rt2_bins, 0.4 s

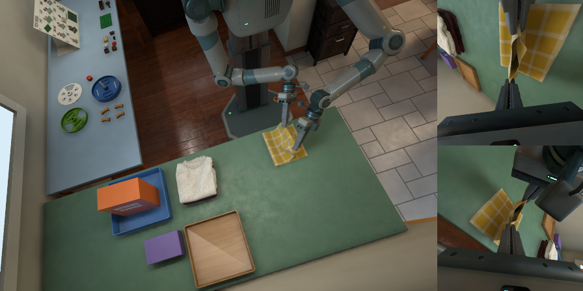R 437 25 97, 71 -30 -64, 36 -62 69, 2. L 573 34 100, 45 -50 -74, -23 74 -63, 2. Base. Camera 949 -268 1244, -40 -5 -91, 24 96 -16

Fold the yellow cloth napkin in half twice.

0 128 111 141 150 121 116 255 128 112 140 146 122 120 249 128 128 128
